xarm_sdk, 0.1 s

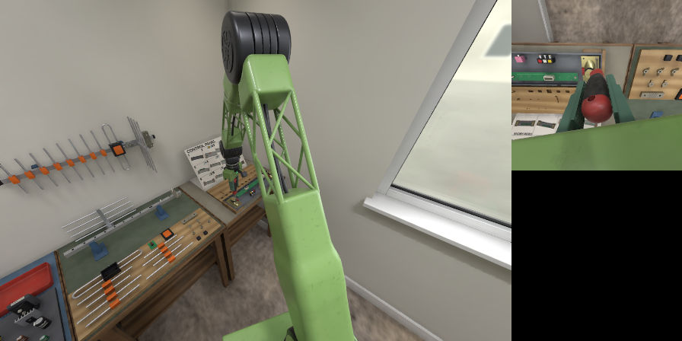R 740 81 160, 0 0 -100, -75 66 0, 32. Base. Camera 24 170 760, 79 -23 -56, -28 -96 0
arm.set_servo_cartesian([740.1, 81.1, 160.4, -179.8, 0.0, -131.5])
arm.set_gripper_position(264)
base.move(0.0, 0.0, 0.0)

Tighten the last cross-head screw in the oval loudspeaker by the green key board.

arm.set_servo_cartesian([740.3, 82.1, 161.4, -179.9, -0.1, -130.3])
arm.set_gripper_position(4)
